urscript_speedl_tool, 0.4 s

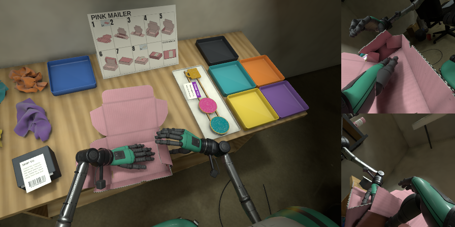R 76 752 317, -86 51 7, -50 -86 4, 96, tips 15 -12 123, 21 106 124, 4 106 125, -13 107 122, -27 102 104. L -54 881 273, 18 98 1, -92 17 -35, 29, tips 55 -104 74, 27 -143 97, 4 -153 102, -18 -146 97, -40 -122 86. Base. Camera 1654, 11 84 53, 99 -13 0

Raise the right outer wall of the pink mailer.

speedl(in_tool([-0.003, 0.009, 0.019, 0.06, 0.00, -0.01]), a=5) # right
rq_move(20) # right
set_thumb([0.000, 0.000, 0.000]) # right
set_index([0.000, 0.000, 0.000]) # right
set_middle([0.000, 0.000, 0.000]) # right
set_ring([0.000, 0.000, 0.000]) # right
set_little([0.000, 0.000, 0.000]) # right
speedl(in_tool([0.000, 0.000, 0.000, 0.00, 0.00, 0.00]), a=5) # left
rq_move(217) # left
set_thumb([0.000, 0.000, 0.000]) # left
set_index([0.000, 0.000, 0.000]) # left
set_middle([0.000, 0.001, 0.003]) # left
set_ring([0.001, 0.002, 0.000]) # left
set_little([0.000, 0.000, 0.000]) # left
set_base([0.000, 0.000, 0.000])
